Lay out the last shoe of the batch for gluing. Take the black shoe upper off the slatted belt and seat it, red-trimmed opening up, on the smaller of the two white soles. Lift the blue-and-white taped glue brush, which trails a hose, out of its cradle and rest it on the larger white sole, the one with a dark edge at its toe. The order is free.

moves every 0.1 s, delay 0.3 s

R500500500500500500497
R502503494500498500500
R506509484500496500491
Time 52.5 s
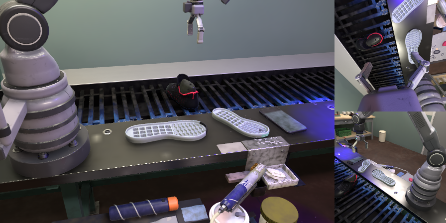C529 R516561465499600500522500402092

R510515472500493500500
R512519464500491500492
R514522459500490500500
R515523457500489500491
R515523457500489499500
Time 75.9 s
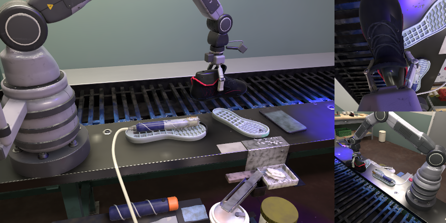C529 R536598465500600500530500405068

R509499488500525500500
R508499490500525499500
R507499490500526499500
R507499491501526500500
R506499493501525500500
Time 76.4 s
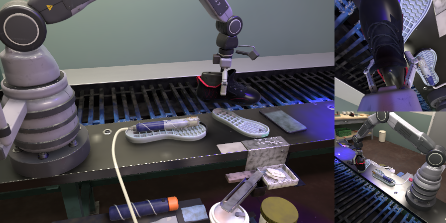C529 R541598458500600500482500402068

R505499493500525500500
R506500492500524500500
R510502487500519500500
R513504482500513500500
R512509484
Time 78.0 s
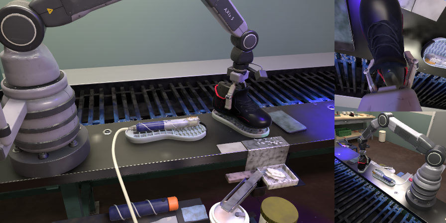C529 R550606446500600500428500430068

R500502500
R500501500
hold
hold
hold
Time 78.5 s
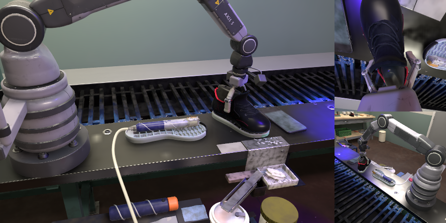C529 R550608446500600500429500430082

hold
hold
R500488500
R500475500
R499463500
R499456500
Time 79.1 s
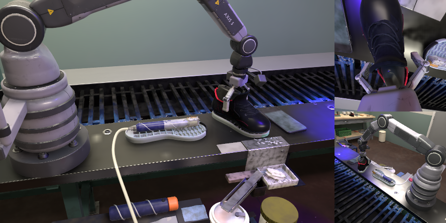C529 R550606446500600500429500430092

R500454500
R500457500
R500466500
R500475500
R500487500
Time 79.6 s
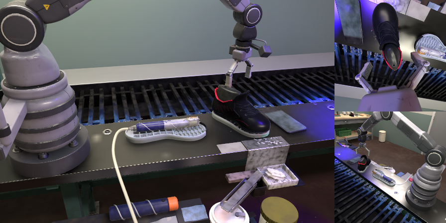C529 R550582447500600501429500430092

R500496500
hold
hold
hold
hold
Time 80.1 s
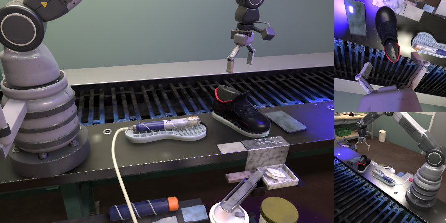C529 R550577446500600500429500430092

hold
hold
hold
hold
hold
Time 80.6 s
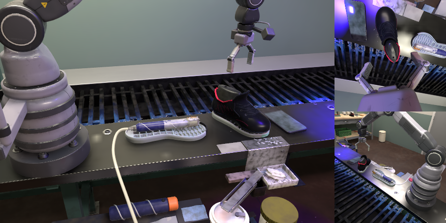C529 R550577447500600500429500430092

hold
hold
hold
hold
hold
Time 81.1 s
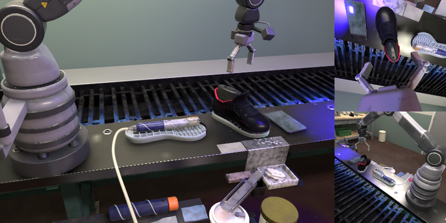C529 R550577447500600500429500430092

done
